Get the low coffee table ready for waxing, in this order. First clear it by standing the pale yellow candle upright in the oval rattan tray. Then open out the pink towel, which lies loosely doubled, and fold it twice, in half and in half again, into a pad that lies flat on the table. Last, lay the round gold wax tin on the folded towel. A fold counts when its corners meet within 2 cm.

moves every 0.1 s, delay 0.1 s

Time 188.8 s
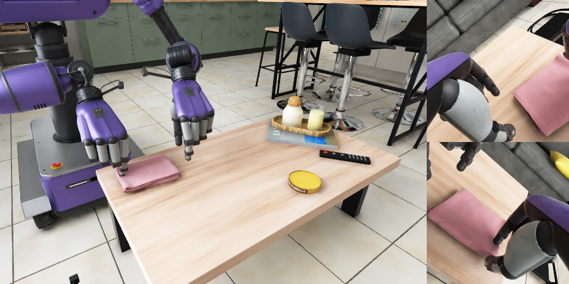C529 R415636453501600499560498420015t526553718i527612720m511576630r483570615l462568604e289564418 L472625468492600497461500592053t526473717i526363719m511424630r483430616l462431604e467580621

R501499498499500499500t500505500i500494500
R501499498t500505500i501493500
R501499499t500505500i501493500
R502500498499500499500t500505500i501493500
R502500498t500505500i501493500
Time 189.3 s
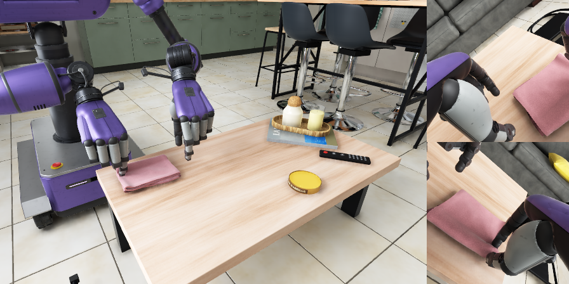C529 R416636452502600497560497420004t527560718i528603720m511577630r483570615l462568604e289564418 L472624468492600497461500592053t526473717i526363719m511424630r483430616l462431604e467580621

R501500499t500506499i501493499
R501499498499500499500t500506499i501492499
R501499498t500507499i501492499
Rt500505498i501494498l501500500
R500500500499500500500t500512497i502488496m500500496r500501496l501501497
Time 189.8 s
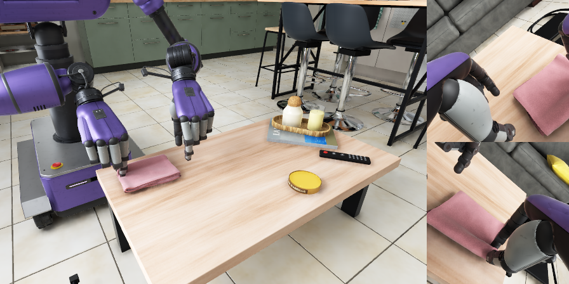C529 R417636450503600496560495420000t527564719i528596721m511577630r483570615l462568604e289564418 L472624468492600497461500592053t526473717i526363719m511424630r483430616l462431604e467580621

Rt501518495i503483494m500499494r500500495l501501495
Rt501518495i503482494m500499494r500500495
Rm500500494r500500495l501501496
Rm500500494r500501495l501501496
R500499501m500500495r500501495l501501496
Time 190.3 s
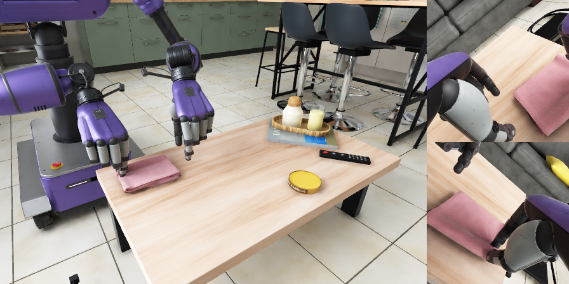C529 R417636450503600495560494420000t527565718i529596721m511576622r483570609l463570598e289564418 L472624468492600497461500592053t526473717i526363719m511424630r483430616l462431604e467580621

R500496500m500500495r499501495l500501496
R500492500m501500495r499501495l500501496
R500490501m501501495r499501495l500501496e502496496
R499490502m500501496r500502496l500501497e503496496
R499491502m500502497l500501498e502497498
